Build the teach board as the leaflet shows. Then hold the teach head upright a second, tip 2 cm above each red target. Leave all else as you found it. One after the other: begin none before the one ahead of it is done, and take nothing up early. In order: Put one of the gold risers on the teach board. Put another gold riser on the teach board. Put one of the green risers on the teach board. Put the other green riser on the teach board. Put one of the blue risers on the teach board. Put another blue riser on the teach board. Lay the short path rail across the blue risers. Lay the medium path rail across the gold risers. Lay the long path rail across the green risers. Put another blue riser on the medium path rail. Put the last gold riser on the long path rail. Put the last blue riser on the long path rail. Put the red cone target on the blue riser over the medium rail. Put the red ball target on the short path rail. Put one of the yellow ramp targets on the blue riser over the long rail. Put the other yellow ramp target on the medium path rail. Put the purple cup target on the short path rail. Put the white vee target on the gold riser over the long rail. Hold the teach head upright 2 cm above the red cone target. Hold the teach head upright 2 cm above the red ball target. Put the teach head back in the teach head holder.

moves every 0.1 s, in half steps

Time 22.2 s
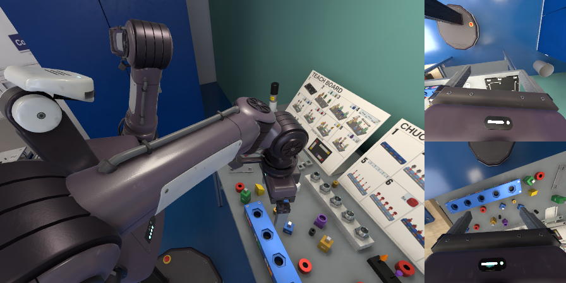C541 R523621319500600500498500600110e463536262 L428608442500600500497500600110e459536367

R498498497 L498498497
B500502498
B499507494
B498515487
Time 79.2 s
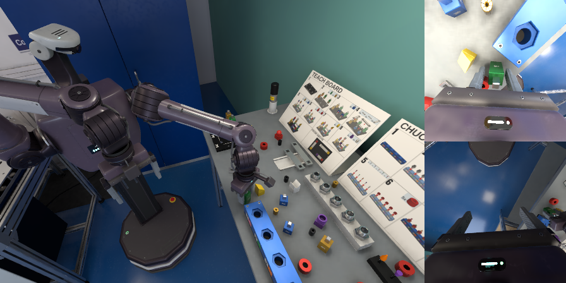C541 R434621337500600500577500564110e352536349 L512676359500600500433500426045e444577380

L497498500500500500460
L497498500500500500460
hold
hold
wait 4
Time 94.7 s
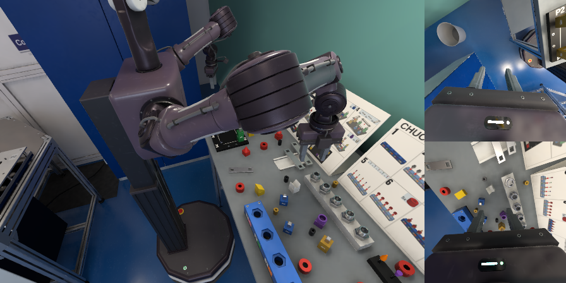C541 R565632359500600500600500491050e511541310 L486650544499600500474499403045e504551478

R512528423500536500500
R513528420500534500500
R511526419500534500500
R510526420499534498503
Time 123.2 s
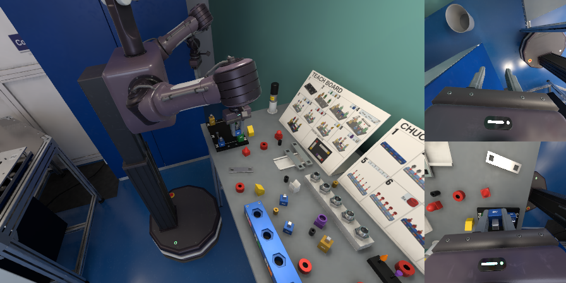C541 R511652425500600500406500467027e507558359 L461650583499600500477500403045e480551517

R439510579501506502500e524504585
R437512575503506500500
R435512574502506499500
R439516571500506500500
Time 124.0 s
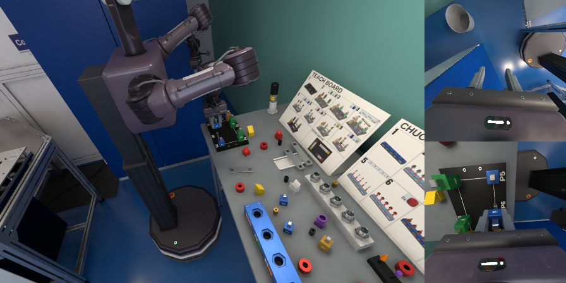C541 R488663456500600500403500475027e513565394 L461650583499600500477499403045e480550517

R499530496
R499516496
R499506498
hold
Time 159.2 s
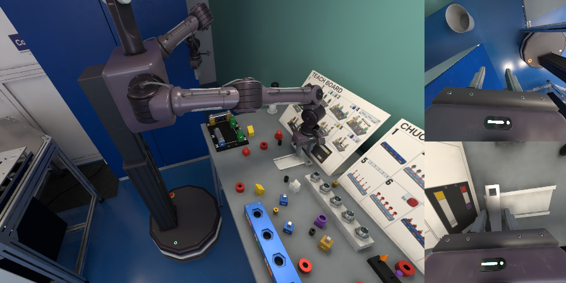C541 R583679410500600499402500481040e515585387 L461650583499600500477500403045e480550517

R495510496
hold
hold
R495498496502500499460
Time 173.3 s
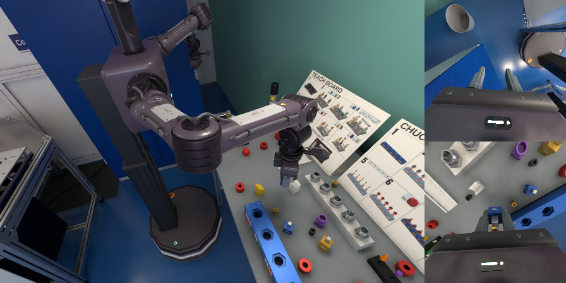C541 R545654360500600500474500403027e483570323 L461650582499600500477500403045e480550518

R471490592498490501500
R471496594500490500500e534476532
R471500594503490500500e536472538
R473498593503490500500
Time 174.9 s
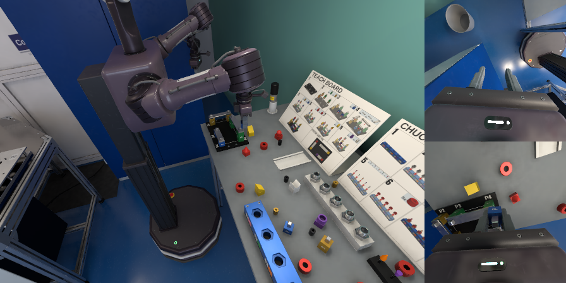C541 R520652440500600499505499400027e511557374 L461650583499600500477500403045e480550518

R467496590500490500500
R469496591502490499500
R473496590502490499500
R473496590500490500500
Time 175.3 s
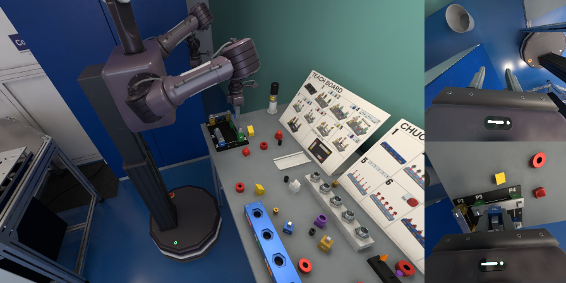C541 R513652463500600499513499401027e511558394 L461650583499600500477500403045e480550517

R470496590501490502500
R469496586503490500500e475502586
R473498580502490499500
R479502571502492499500
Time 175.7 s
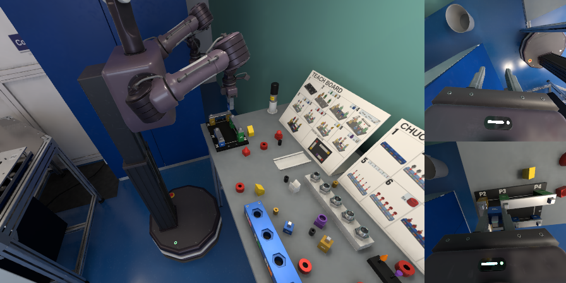C541 R507652483500600499521499402027e506558413 L461650583499600500477500403045e480550517

R485516549502494499500
R489528526
R494526509
R497516500
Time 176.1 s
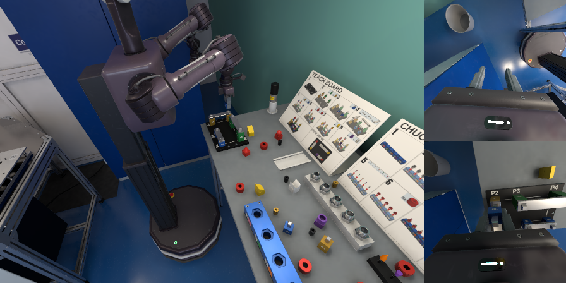C541 R505656491500600499524499403027e503562421 L461650583499600500477500403045e480550517

R500506497
hold
hold
hold
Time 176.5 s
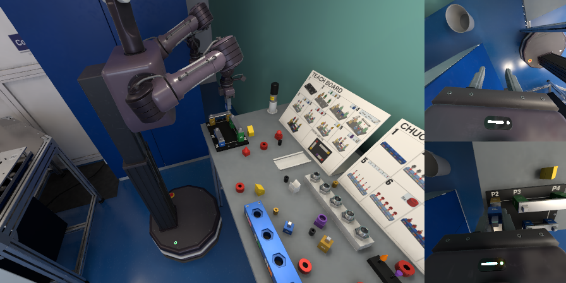C541 R505658491500600500524500403027e503563421 L461650583499600500477500403045e480550517

hold
hold
R498498494
R498498491
hold
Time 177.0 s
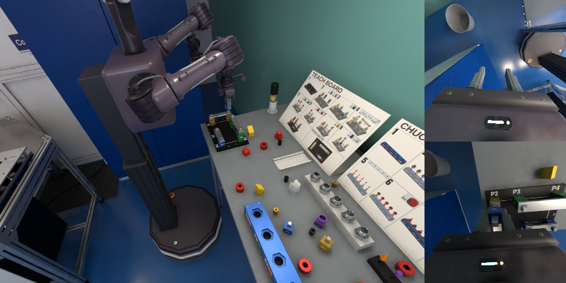C541 R505658490500600500524500403027e503563420 L461650583499600500477499403045e480550517

hold
hold
R498500497
R498504497
R498508497500498500500
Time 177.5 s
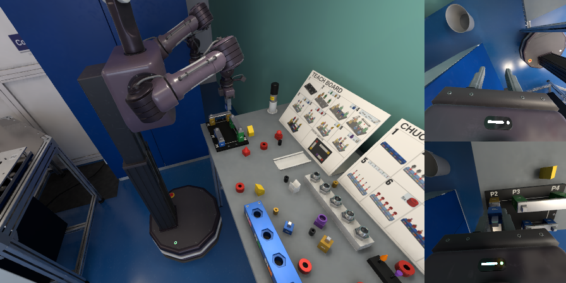C541 R505658490500600500524500403027e504563420 L461650583499600500477499403045e480550517

R498510497
R498510497
R498508497
R498506497
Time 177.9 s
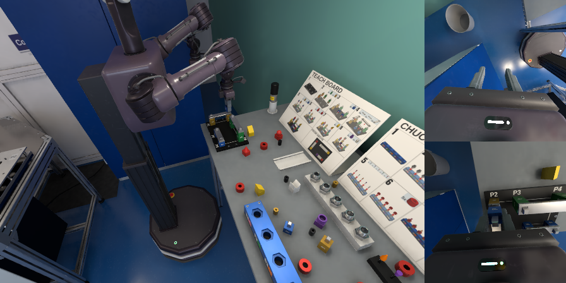C541 R505661490500600499524499403027e504564421 L461650583499600500477500403045e480550517

R498506497
R498506497
R499508496
R499508496
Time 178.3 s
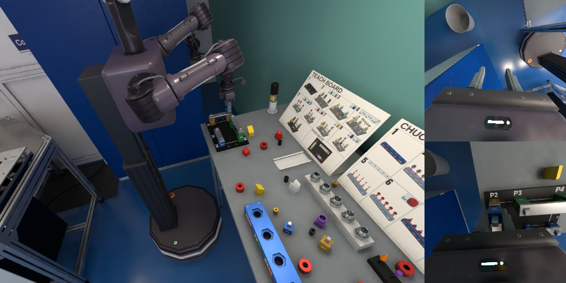C541 R505663490500600500524500403027e504565421 L461650583499600500477499403045e480550517

R499508496
R499506496
R498506497
R498508494
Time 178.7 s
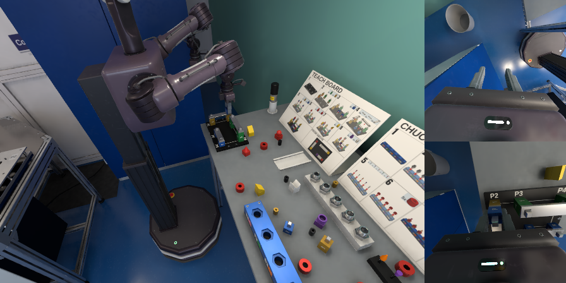C541 R505664490500600500524500403027e504566421 L460650583499600500477500403045e480550517

hold
R499498498500500500500
R499498496
hold
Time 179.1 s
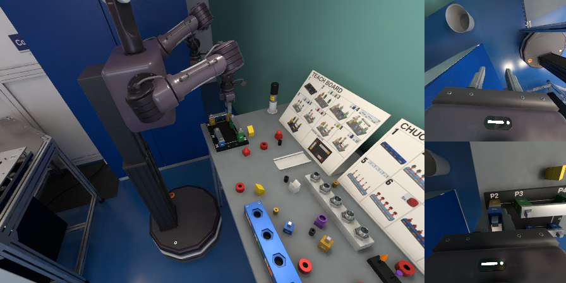C541 R505664490500600500524500403027e504566421 L461650583499600500477500403045e480550517

hold
hold
hold
R498500494498500501519
hold
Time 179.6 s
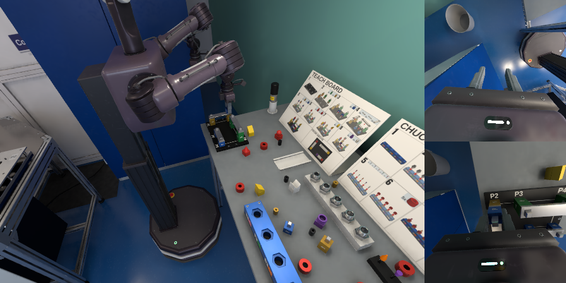C541 R505664490500600500524500403027e504566421 L461650583499600500477499403045e480550517

hold
hold
hold
hold
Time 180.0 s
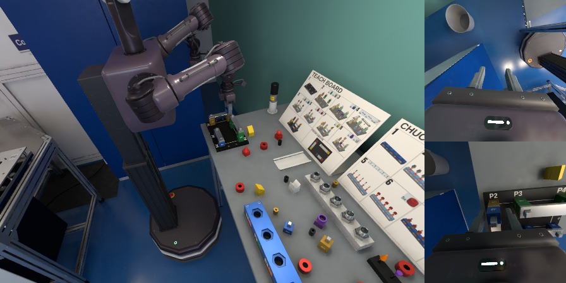C541 R505664490499600500524500403046e504566421 L461650583499600500477500403045e480550517

hold
hold
hold
hold
R496498498
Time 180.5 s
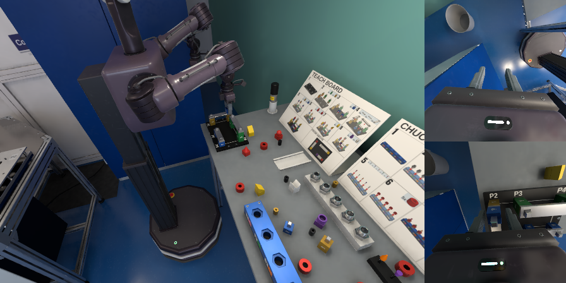C541 R505664490499600499524500403046e504566421 L461650583499600500477499403045e480550517

hold
hold
R499498498
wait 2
R498490497
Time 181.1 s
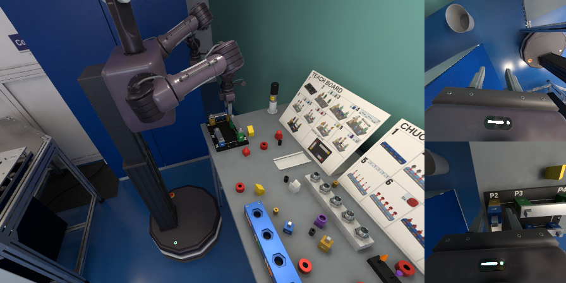C541 R505664490499600499524500403046e504566421 L461650583499600500477500403045e480550517

R498478497
R498460497
R498446494
R504438482500502500500
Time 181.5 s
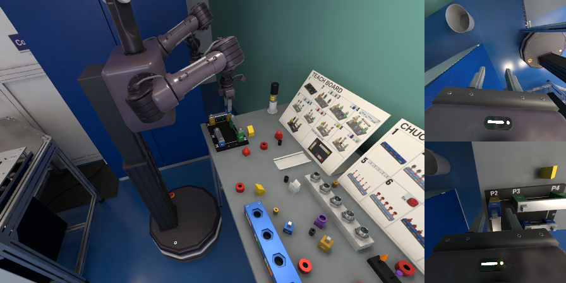C541 R505656490499600500524500403046e504562419 L461650583499600500477499403045e480550517

R509440466500506500500e503456468
R519464438500510500500e510458447
R525490414500514500500
R529504403500518500500
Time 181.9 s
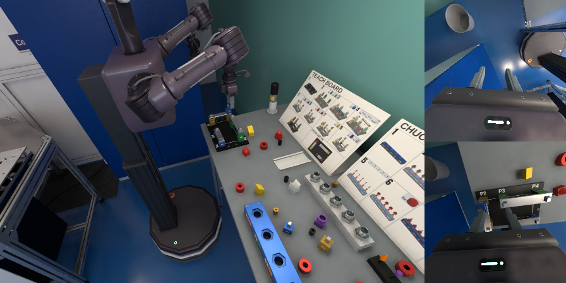C541 R508648480500600500519500402046e507554407 L460650583499600500477499403045e480550517

R531504402500518500500
R532506403500516500500e513498418
R531508404500516500500
R529506406500518500500
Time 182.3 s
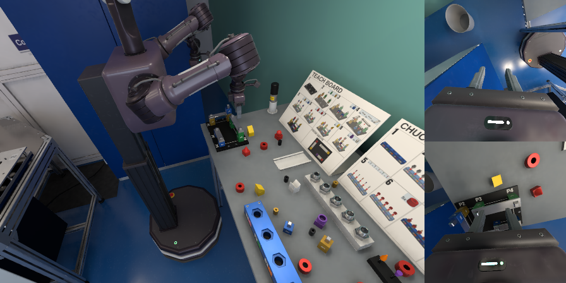C541 R516650459500600500506500400046e510554387 L461650583499600500477499403045e480550517

R530506407498518501500
R532506403498516501500
R531504402499516498500e488500421
R531504402499516498500
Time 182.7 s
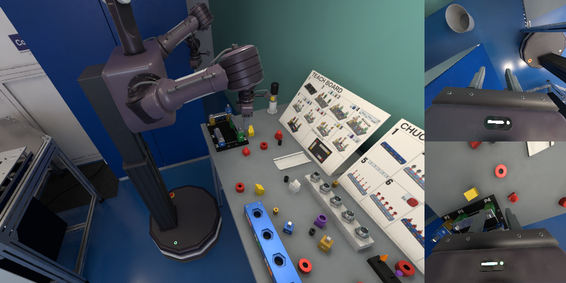C541 R524651436500600500491500400046e509555368 L461650583499600500477499403045e480550517

R532502403500518500500
R531502404500518500500
R529502403500516500500e472504436
R529504403500516500500
